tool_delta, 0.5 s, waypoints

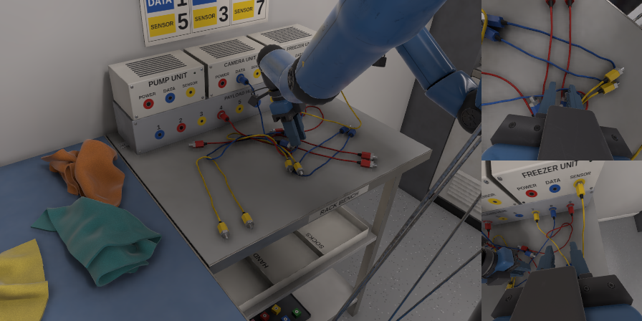R 275 446 1060, -30 85 43, 82 0 58, 32. L 166 598 926, 36 91 -21, -51 0 -86, 24. Base. Camera 629, 1 59 81, 100 -2 0

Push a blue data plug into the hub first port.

R500500500 L498512501500500500500 B500500500
